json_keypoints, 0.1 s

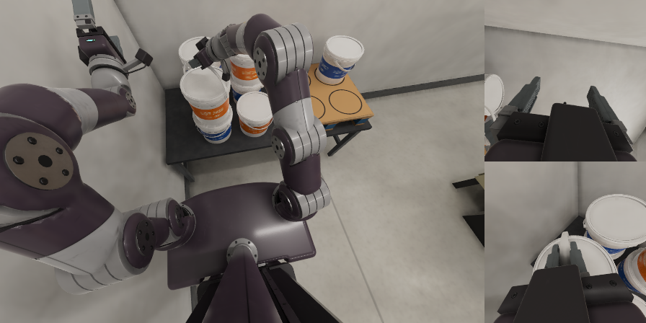R 645 52 469, 53 62 -58, 76 -66 -1, 21. L 528 238 674, 96 10 25, -24 -9 97, 94. Base. Camera 1 -11 898, 39 -8 -92, -19 -98 0
{"right": {"points": [580.9, -21.9, 537.7, 629.4, 65.9, 468.7, 660.5, 38.9, 468.4]}, "left": {"points": [412.3, 226.0, 644.6, 514.2, 232.3, 729.5, 541.6, 243.1, 619.4]}, "base": [0.0, 0.0, 0.000]}

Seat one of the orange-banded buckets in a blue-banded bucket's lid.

{"right": {"points": [573.4, -32.5, 561.4, 630.9, 47.8, 492.5, 645.9, 34.6, 492.5]}, "left": {"points": [411.5, 225.9, 644.9, 513.4, 232.2, 729.9, 540.9, 243.0, 619.8]}, "base": [0.0, 0.1, 0.000]}
